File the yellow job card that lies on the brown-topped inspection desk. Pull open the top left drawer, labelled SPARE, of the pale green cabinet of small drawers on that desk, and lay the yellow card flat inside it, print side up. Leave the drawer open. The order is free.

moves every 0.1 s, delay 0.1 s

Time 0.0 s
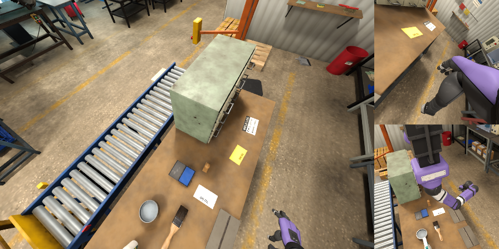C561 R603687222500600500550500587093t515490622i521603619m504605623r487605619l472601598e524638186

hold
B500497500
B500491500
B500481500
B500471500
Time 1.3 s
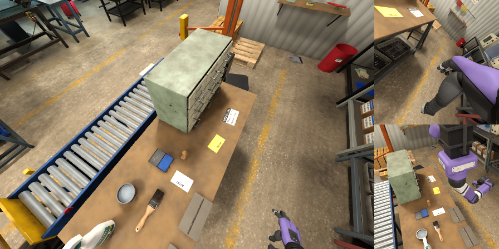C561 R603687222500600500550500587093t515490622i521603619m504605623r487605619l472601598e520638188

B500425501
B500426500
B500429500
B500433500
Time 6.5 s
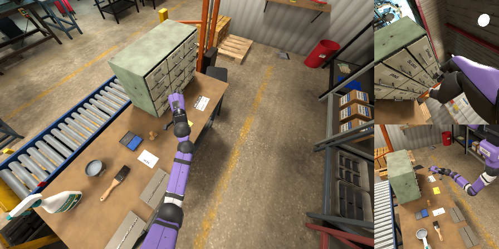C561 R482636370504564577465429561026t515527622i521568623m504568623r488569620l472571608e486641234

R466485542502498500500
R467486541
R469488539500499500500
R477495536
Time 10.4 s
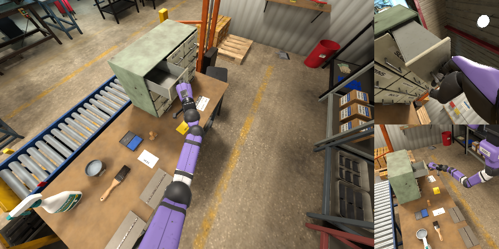C561 R494636384502563578463428559014t515527622i521544616m504567623r488569620l472571608e493629250

R511500494i500507503
Ri498497499
Ri498488494
R500500500
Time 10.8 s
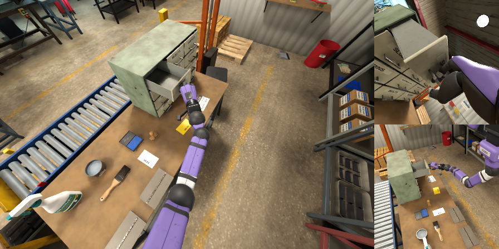C561 R498636382502563578463428559018t515527622i521552620m504568623r488569620l472571608e496630248

hold
Ri500496498
hold
Rt500497500i500520507m500503500r500503500l500503500
R501500499i501532508m500504500
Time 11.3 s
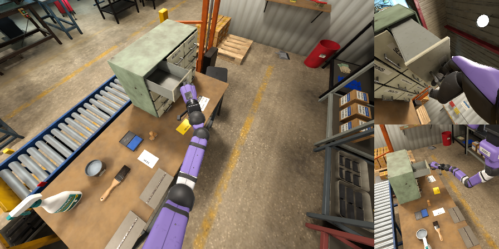C561 R498636382502563578463428559014t515527622i520544615m504568623r488569620l472571608e496630248

R501499497i501533506m500503500
R502493490i501514502
R501486482i500505500
R501482475499500501500
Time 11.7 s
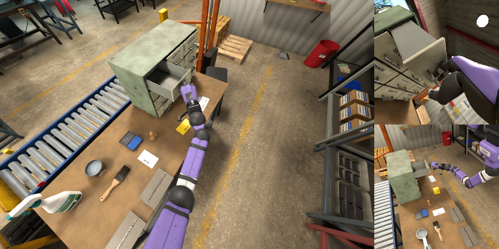C561 R499634379502563578463428559034t515524622i521575623m504571623r488572620l472574608e496631247

R499480470496500503500i500498500
R494477465490500507500i500497500
R488475462485500510500
R486477465484501510500
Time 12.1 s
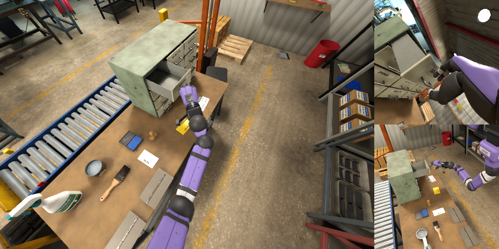C561 R497626366498569572468431565033t515524622i521572623m504571623r488572620l472574608e496636240

R489482472486501508500
R493490484
R498496494496500502500
R499500499
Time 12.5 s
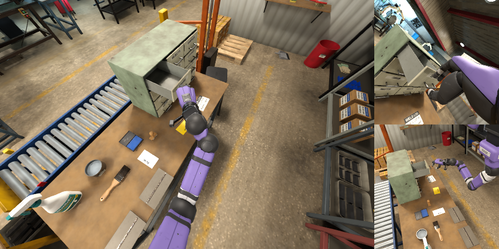C561 R493620356492579561474439575032t515524622i521571623m504571623r488572620l472574608e497636240

hold
hold
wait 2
R500503500
R500507500e500507500
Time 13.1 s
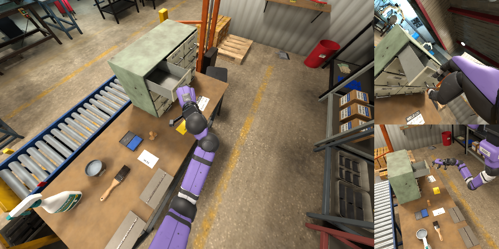C561 R493620356491580560474440576032t515524622i521571623m504571623r488572620l472574608e497635240

R500513500e500513500
R500517500e501518501
R500520500e500521500
R500525500e499524499
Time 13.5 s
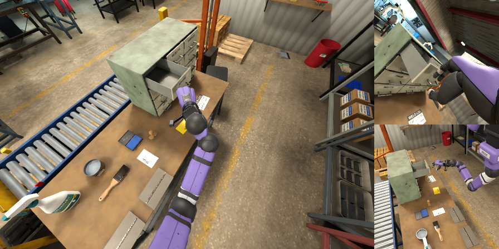C561 R493620356491580560474440576032t515524622i521571623m504571623r488572620l472574608e497635240

R500528500e499525498
R500527500e499525498
R500524500e500524499
R500522501e500523500
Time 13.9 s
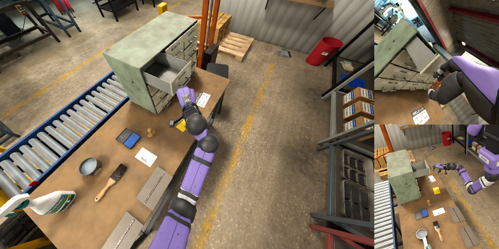C561 R493622356491580560474440576032t515524622i521571623m504571623r488572620l472574608e497637240

R500523500e500523500
R500523500e500523500
R500524500e500523499
R500522500e500522500
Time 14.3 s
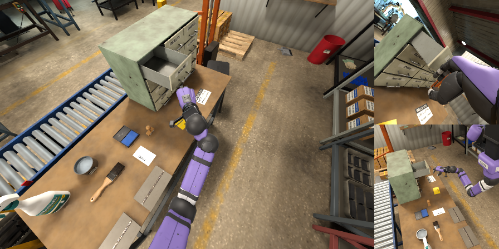C561 R493622356491580560474440576032t515524622i521571623m504571623r488572620l472574608e497636240

R500521500e500522500
R500522500e500522500
R500522500e500522500
R500523500e500522500
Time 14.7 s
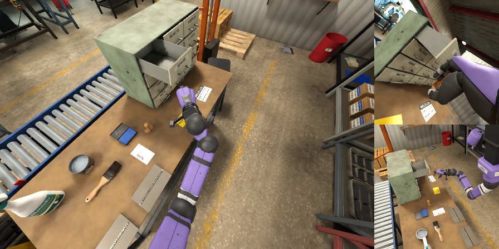C561 R493622356492580560474440576032t515524622i521571623m504571623r488572620l472574608e497636240

R500521500e500522500
R500522500e500522500
R500521500e500522500
R500522500e500522500
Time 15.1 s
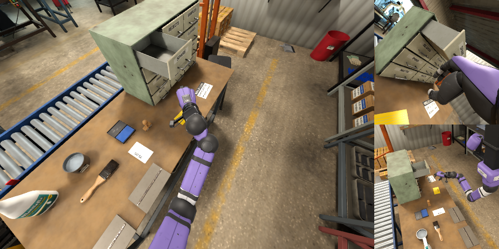C561 R493622356491580560474440576032t515524622i521571623m504571623r488572620l472574608e497637239

R500521500e500522500
R500521500e500522500
R500522500e500522500
R500521500e500522500
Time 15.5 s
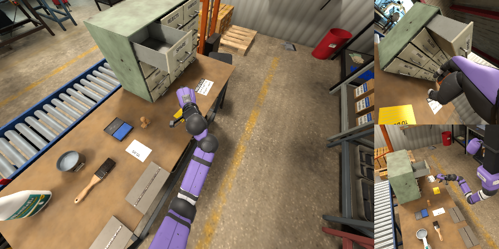C561 R493622356491580560474440576032t515524622i521571623m504571623r488572620l472574608e497636240

R500522500e500522500
R500519500e501521501
R500516500e502520503
R500510500e502514503
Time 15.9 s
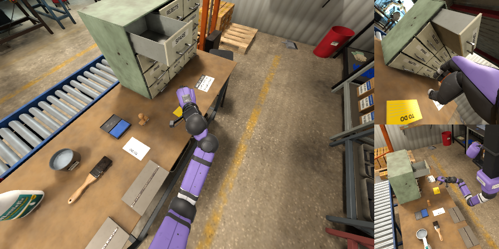C561 R493621356491580560474440576032t515524622i521571623m504571623r488572620l472574608e497636240

hold
hold
hold
R500502500
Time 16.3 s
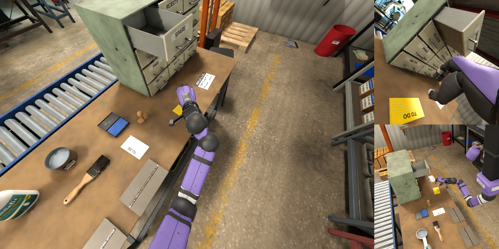C561 R493619356492580560474440576032t515524622i521571623m504571623r488572620l472574608e498635241

hold
hold
R500508510499500501500
R500515520497500502500
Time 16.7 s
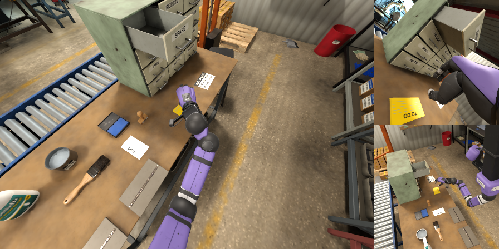C561 R493620356491580560474440576032t515524622i521571623m504571623r488572620l472574608e497635240

R499522530495500503500
R498525532494500504500
R499529528495500503500
R499530522496500502500
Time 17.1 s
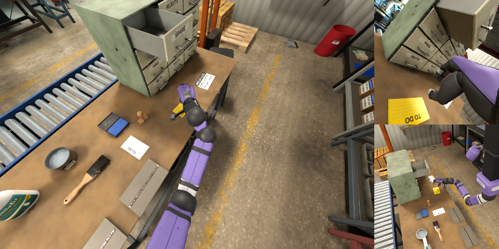C561 R493628366488583555477444579032t515524622i521571623m504571623r488572620l472574608e497631246

R499530512
R499525506
R500516501
hold
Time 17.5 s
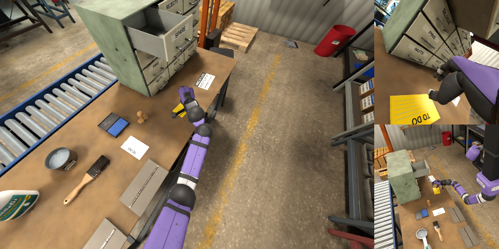C561 R492639372486585552477447581032t515524622i521571623m504571623r488572620l472574608e496630248

hold
hold
hold
R501509501500500501500t500492499i500508500m500508500r500508500l500508499
R502518501
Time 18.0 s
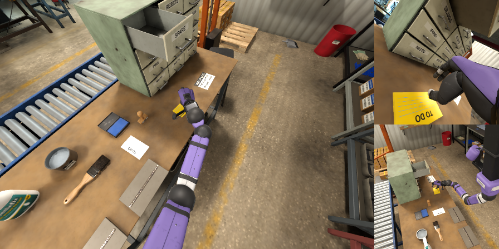C561 R492640372487584552477446581032t515524622i521571623m504571623r488572620l472574608e496630248

R502522501t500492500m500507500
R501517500
R500510501
R500505500
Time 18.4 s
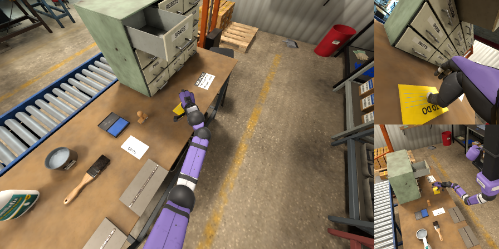C561 R493647373486584552478446581048t515516622i521579623m504579623r488579620l472581607e496631247

R500503499
R501502498
R508502494499501500500t500496500
R517502490t500495500
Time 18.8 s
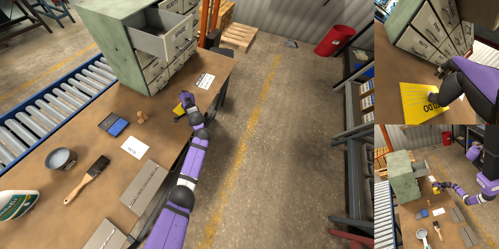C561 R493648373486584552478446581046t515519622i521579623m504579623r488580620l472581606e496631247

R526502485500502500500
R530501483t499494501
R531502482500502500500t498494501
R532502482t498493501
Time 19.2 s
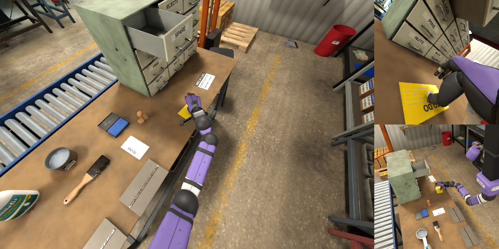C561 R503648367487584552480446582046t516518621i521579623m504579623r488580620l472581606e499632244

R530502483499501500500t498493501
R528502483500501500500t498492501
R523502486500501500500t497492501
R518503488
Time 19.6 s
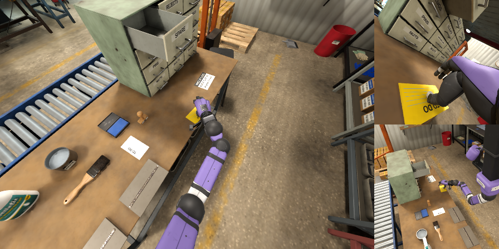C561 R515648361488584553481446582047t516517622i521579623m504579623r488580620l472581606e504633240

R511503493t497492501
Rt497491501
hold
hold
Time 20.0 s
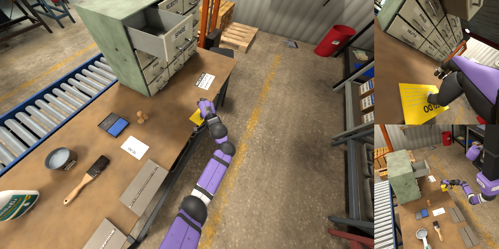C561 R519648359488584552482446582047t515517622i521579623m504579623r488580620l472581606e506633239

R500492499
R501483498501500500500t498491500
R510482495509501501500t499496500
R519491491517501503500t501504499
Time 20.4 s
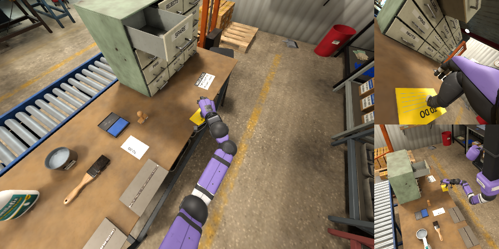C561 R519644358488584553482445582055t513509622i521579623m504579623r488580620l472581606e507633239

R524500486522501505500t502506500
R526500486523501505500
R526499487524502505500
R526501487523502504500
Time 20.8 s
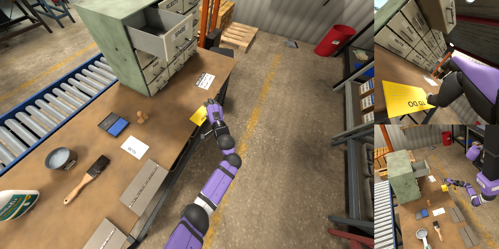C561 R528641354485564575487423563050t515515622i521579623m504580623r488580620l472581606e508636232

R524507487522502504500
R522513489520501504500
R515524494513501503500
R507532498
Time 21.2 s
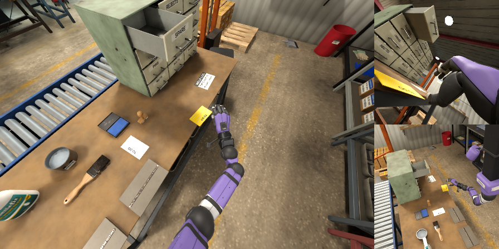C561 R537644350484539591493408538049t515515622i521579623m504580623r488580620l472581606e512635230

R497531503
R489525509500500500500
R482515515
R478504518
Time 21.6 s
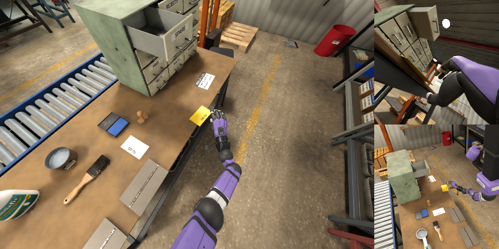C561 R536655352484537592494407536049t515515622i521579623m504580623r488580620l472581606e519628237

R481499514
hold
R499499502
hold
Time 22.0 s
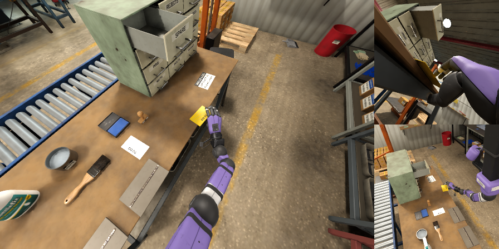C561 R530655356484537592494407536049t515515622i521579623m504580623r488580620l472581606e515628240

hold
hold
hold
Rt502513500i500493501m500491501
Rt503526499i502490500m499491501
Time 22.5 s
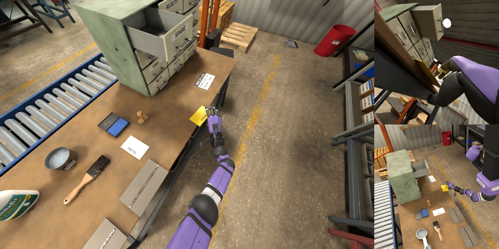C561 R530655356484537592494407536049t515515622i521579623m504580623r488580620l472581606e515629240

Rt504531495i501483498m500486497
Rt504529492i500483497m500484495
Rt503518494i499484496m501485495
Rt503518492i499484495m501488496
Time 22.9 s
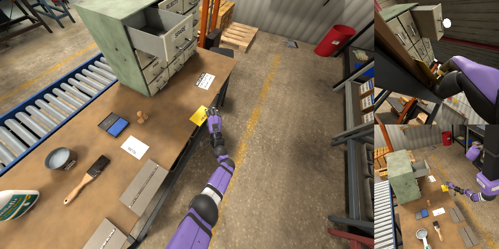C561 R530655356484537591494407536004t518545619i522563622m504565621r488580620l472581606e515629240

Rt504521488i499484495m501488496
Rt504525485m501487494
Rt503527484
Rt503529482i498485494
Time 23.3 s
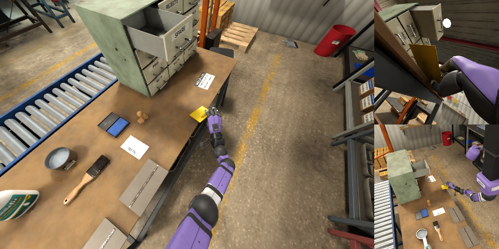C561 R530655356484537592494407536000t520547619i523561622m505557619r488580620l472581606e515629240

Rt502530481i498484494
Rt501531480
hold
R499496500
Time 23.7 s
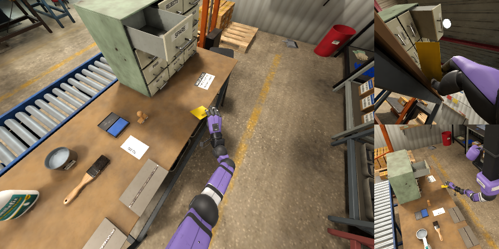C561 R530655356484537592494407536000t520551619i522564622m506557620r488580620l472581606e515629240

R499486500
R499475500
R500468500499500500500
R500462500498500500500
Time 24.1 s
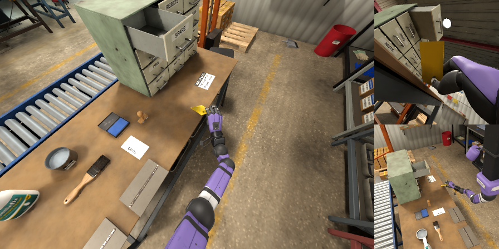C561 R530650356484537591494407537000t521552619i522565622m506558620r488580620l472581606e512633236

R498457500495500499500
R497452501493500499500
R497449502492500498500
R496448503492500498500
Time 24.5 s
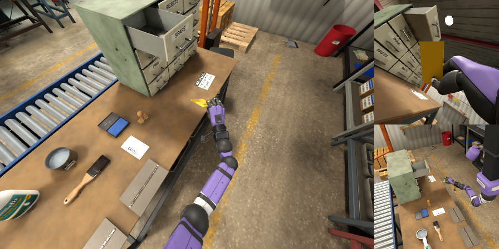C561 R529634356484543589493410543000t521552619i522565622m506558620r488580620l472581606e507637232

R496447502491500498500
R496450502491500499500
R497454502492500499500
R498467502494500499500
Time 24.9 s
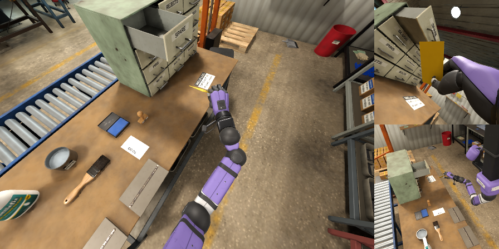C561 R528613357485554583491416553000t521552619i522565622m506558620r488580620l472581606e509634235

R499483501
hold
hold
hold
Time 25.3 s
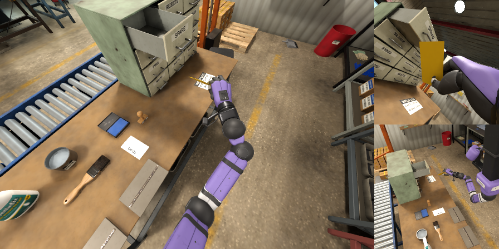C561 R527605358486559580490419558000t521552619i522565622m506558620r488580620l472581606e512631239

hold
hold
R497487498505505494500
R493474496510510488500
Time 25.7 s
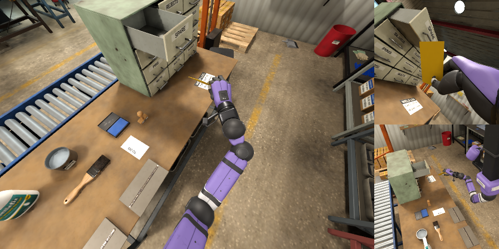C561 R527605358486559580490419558000t521552619i522565622m506558620r488580620l472581606e512631238

R488463493512514485500
R489459492512516485500
R489452492512517486500
R488448492512518487500
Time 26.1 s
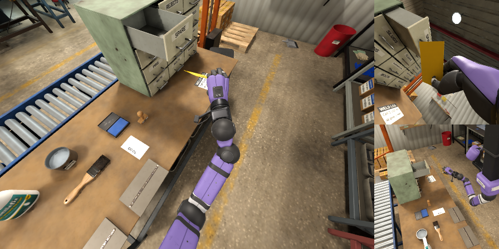C561 R524589355513545588483413546000t521552619i522565622m506558620r488580620l472581606e501637236

R488445493511518489500
R487444494509517492500
R485443497507515495500
R482443502505513497500
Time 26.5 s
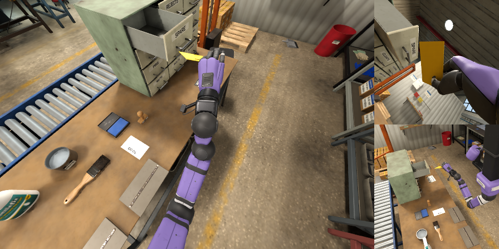C561 R520567352539529587481410539000t521552619i522565622m506558620r488580620l472581606e492635242

R478446510502511500500
R475450519499509502500
R470458528494506504500
R468465535489504505500
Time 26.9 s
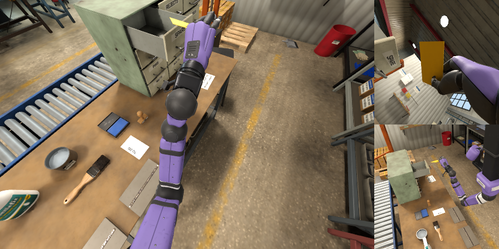C561 R513549355549527583486409539000t521552619i522565622m506558620r488580620l472581606e485627255

R466475542484503506500
R466483545480502506500
R469490542477501504500
R475494536475500502500
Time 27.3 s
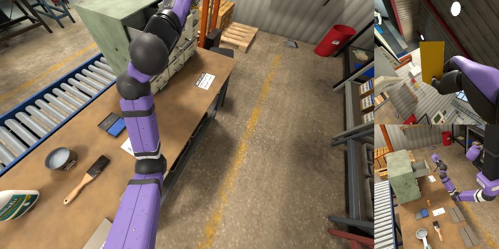C561 R500539370550546573494417556000t521552619i522565622m506558620r488580620l472581606e470604274

R479499533474500501500
R482502531475500501500
R484513529480500500500
R488524527486500500500
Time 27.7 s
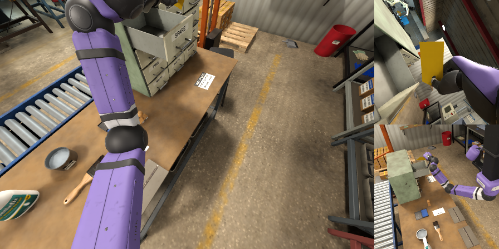C561 R490539383549569553496441580000t521552618i522565622m506558620r488580620l472581606e462575283

R491534525492500500500
R494535523
R496537521
R496536519
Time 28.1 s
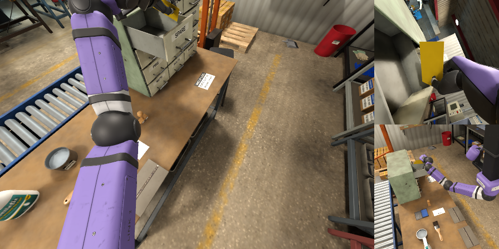C561 R486550393549576543496452588000t521552618i522565622m506558620r488580620l472581606e461568284

R495531516
R496523513
R497519510
R499515509
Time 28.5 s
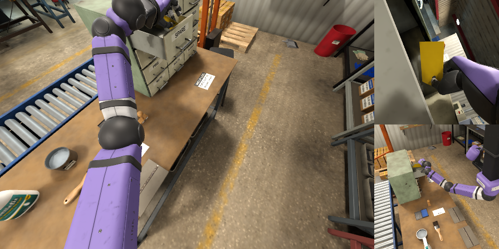C561 R484563400549576543496452588000t521552618i522565622m506558620r488580620l472581606e461573283

R499510506
hold
hold
hold
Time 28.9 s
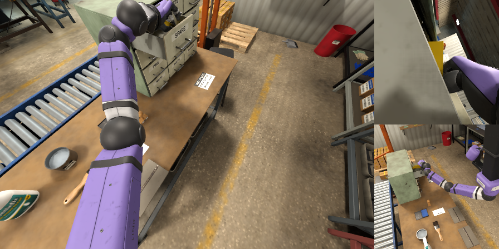C561 R484567402549575544496452587000t521552618i522565622m506557620r488580620l472581606e462574283

R500502500t497502498i500489497m500493497
Rt499500500i500499500m500499500
R500503499t500499500i500502500m500502500r500502500l500501500
R499502497t500500499i500504500m500504500r500503500l500503499
